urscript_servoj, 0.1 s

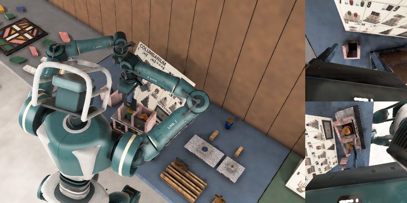R joints 124 33 -81 117 -52 100 7, 289 -86 308, 0 0 -100, -99 11 0, 5. L joints 102 21 -91 75 -81 96 -157, 532 95 191, 1 0 -100, -51 -86 -1, 104. Torso joints 346. Base. Camera -486 -507 1308, 61 25 -75, 42 -91 4
servoj([2.1639, 0.5674, -1.4180, 2.0443, -0.9017, 1.7371, 0.1142]) # right
rq_move(243) # right
servoj([1.7798, 0.3744, -1.5831, 1.3100, -1.4059, 1.6803, -2.7333]) # left
rq_move(14) # left
set_torso([0.346])
set_base([0.000, 0.000, 0.0000])

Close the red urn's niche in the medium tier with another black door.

servoj([2.1650, 0.5095, -1.4135, 2.0251, -0.9011, 1.7177, 0.1359]) # right
rq_move(254) # right
servoj([1.7799, 0.3736, -1.5828, 1.3090, -1.4056, 1.6803, -2.7334]) # left
set_base([0.000, 0.000, 0.0002])
